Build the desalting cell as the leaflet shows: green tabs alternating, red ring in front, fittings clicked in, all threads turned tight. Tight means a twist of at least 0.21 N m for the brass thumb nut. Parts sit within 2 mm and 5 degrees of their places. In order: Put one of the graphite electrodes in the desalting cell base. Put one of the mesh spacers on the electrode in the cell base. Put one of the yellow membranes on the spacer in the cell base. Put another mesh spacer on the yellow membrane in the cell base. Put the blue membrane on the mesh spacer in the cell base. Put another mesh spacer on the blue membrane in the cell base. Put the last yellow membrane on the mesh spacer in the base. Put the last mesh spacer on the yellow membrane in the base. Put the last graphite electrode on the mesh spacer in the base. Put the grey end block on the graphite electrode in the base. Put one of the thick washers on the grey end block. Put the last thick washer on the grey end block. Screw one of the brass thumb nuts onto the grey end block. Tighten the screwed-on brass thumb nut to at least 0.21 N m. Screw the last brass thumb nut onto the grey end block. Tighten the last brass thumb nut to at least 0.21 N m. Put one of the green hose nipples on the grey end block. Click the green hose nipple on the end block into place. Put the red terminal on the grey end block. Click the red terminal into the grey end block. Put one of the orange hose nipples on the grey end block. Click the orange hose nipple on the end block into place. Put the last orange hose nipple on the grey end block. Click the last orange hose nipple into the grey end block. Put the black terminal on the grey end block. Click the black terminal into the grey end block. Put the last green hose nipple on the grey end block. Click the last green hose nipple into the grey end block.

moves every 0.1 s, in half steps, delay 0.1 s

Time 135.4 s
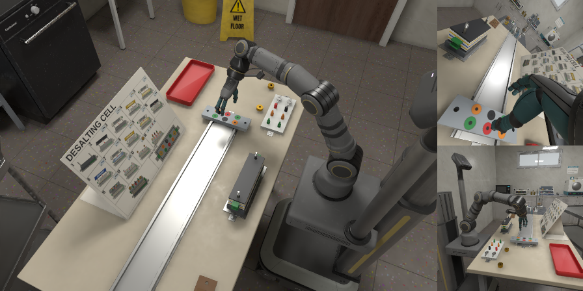C555 R509734461501600500437500422066t512500604i518579606m504578605e576685424

R495576526501458502500
R497574515501466502500
R500564507500476500500
R501542502500488500500
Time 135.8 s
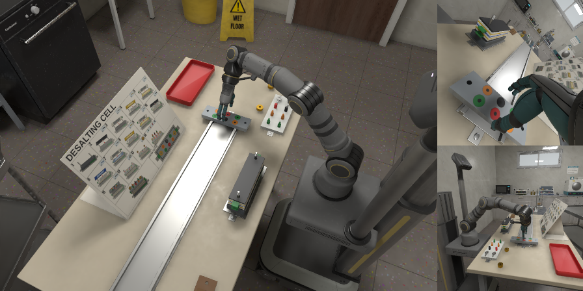C555 R508747465500600500457500410066t512500604i518579606m504578605e568693431

hold
hold
R500500500
hold
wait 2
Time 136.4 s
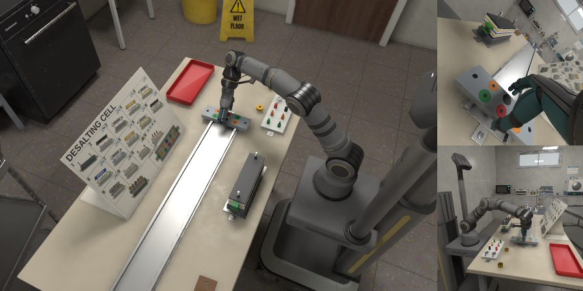C555 R508751465500600500461500408066t512500604i518579606m504578605e567695432

R500506500
R500512500
R500516500
R499514503
R499510503
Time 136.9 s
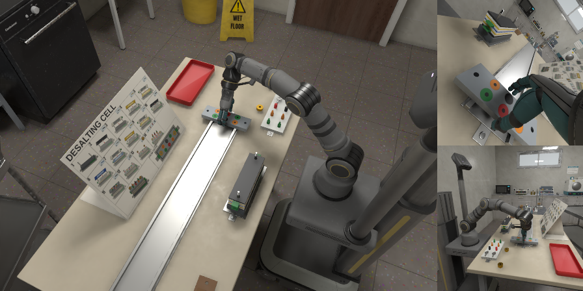C555 R508753465500600500461500408066t512500604i518579606m504578605e567695433

hold
hold
hold
Rt500508500i500495500m500494500
Rt500510500i500492500m500492500
